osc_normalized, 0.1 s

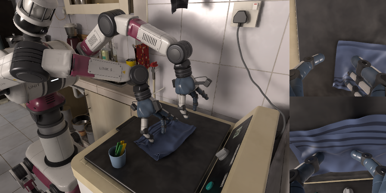R 686 104 18, 41 -2 -91, 6 100 0, 47, tips 0 -34 145, 23 101 130, 0 32 147, -23 101 131. L 753 237 76, 24 4 -97, -4 -100 -5, 47, tips 0 33 145, 23 -103 129, 0 -32 147, -23 -101 131. Camera 988 -352 459, -55 70 -46, 80 60 -3

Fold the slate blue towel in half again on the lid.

[-0.036, 0.001, 0.000, 0.000, 0.000, 0.000, 0.24, 0.000, 0.000, 0.000, 0.000, 0.000, 0.000, 0.000, 0.000, 0.000, 0.000, 0.000, 0.000, 0.000, 0.000, 0.000, 0.000, 0.000, 0.000, 0.25, 0.000, 0.000, 0.000, 0.000, 0.000, 0.000, 0.000, 0.000, 0.000, 0.000, 0.000, 0.000]
